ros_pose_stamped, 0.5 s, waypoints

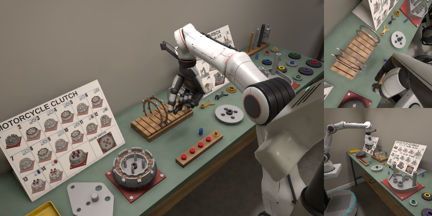R 616 110 1019, -29 57 -77, 21 -74 -64, 1, tips 22 50 177, 22 82 178, 9 62 105, -14 57 93, -30 55 84. Base. Camera -196 434 1727, 74 -25 -63, -33 -95 -1
pose: {position: {x: 0.6164, y: 0.1097, z: 1.0194}, orientation: {x: -0.927, y: -0.152, z: 0.103, w: 0.326}}
gripper: {position: 0.0006}
thumb: {thumb_x: 0.0215, thumb_y: 0.0502, thumb_z: 0.1765}
index: {index_x: 0.0224, index_y: 0.0824, index_z: 0.1780}
middle: {middle_x: 0.0087, middle_y: 0.0619, middle_z: 0.1052}
ring: {ring_x: -0.0143, ring_y: 0.0566, ring_z: 0.0928}
little: {little_x: -0.0305, little_y: 0.0554, little_z: 0.0842}
base: {forward: 0.0000, left: 0.0000, turn_left: 0.000}

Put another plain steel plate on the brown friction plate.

pose: {position: {x: 0.6963, y: 0.0683, z: 1.0255}, orientation: {x: -0.971, y: -0.179, z: 0.047, w: 0.149}}
gripper: {position: 0.0004}
thumb: {thumb_x: 0.0216, thumb_y: 0.0501, thumb_z: 0.1765}
index: {index_x: 0.0222, index_y: 0.0825, index_z: 0.1780}
middle: {middle_x: 0.0087, middle_y: 0.0619, middle_z: 0.1053}
ring: {ring_x: -0.0145, ring_y: 0.0570, ring_z: 0.0928}
little: {little_x: -0.0303, little_y: 0.0553, little_z: 0.0848}
base: {forward: 0.0001, left: 0.0000, turn_left: 0.000}
